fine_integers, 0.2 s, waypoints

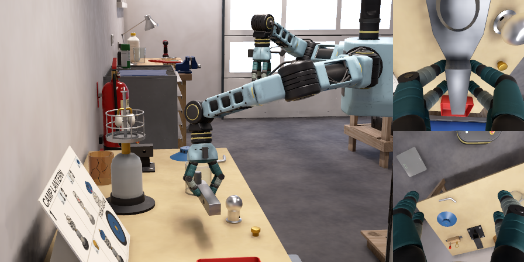R 430 -200 345, 0 0 -100, 0 100 0, 112, tips 19 -66 131, 19 66 131, -19 66 131, -19 -66 131. L 479 450 118, -12 22 -97, -89 -46 0, 25, tips 19 20 131, 19 -21 131, -19 -21 131, -19 20 131. Base. Camera 104 1840 614, 27 -94 -22, -96 -27 0
42967,-20013,34466,7,-31396,39,11170,1858,-6584,13116,1857,6568,13122,-1857,6568,13122,-1857,-6568,13122,47945,44953,11777,-25592,15512,3329,2482,1868,1988,13057,1857,-2114,13062,-1857,-2108,13065,-1857,2010,13052,0,0,0

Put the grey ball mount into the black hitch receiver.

42882,-20117,34797,1,-31406,3,11170,1858,-6583,13117,1857,6567,13123,-1857,6567,13123,-1857,-6567,13123,47912,44845,12682,-25551,15488,3375,981,1857,-892,11622,1857,1869,10668,-1857,1866,10668,-1857,-1873,10683,0,0,0
